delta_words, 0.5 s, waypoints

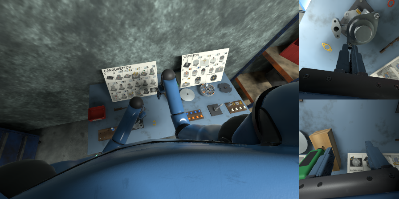R 102 736 414, 0 100 0, -92 0 -39, 70. L -70 792 269, 0 100 0, -67 0 74, 8. Base. Camera 930, 0 89 46, 100 0 0

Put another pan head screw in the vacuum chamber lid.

R right 0 L left 1 down 5 near 2 cw 1 close 8 B500500500
